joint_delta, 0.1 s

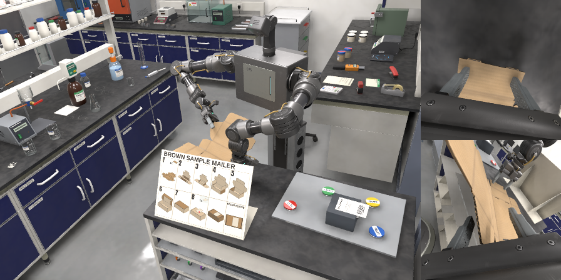R joints 58 72 -116 141 13 -5 -10, 317 -159 988, 34 88 -33, 68 1 73, 68. L joints 91 24 -112 105 -69 -5 80, 483 178 905, 0 0 -100, 100 1 0, 80. Torso joints 796. Base. Camera 1415 1117 1995, -53 -65 -54, -73 68 -9

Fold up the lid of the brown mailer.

R532502508501462497568496 L496500498497503497497500
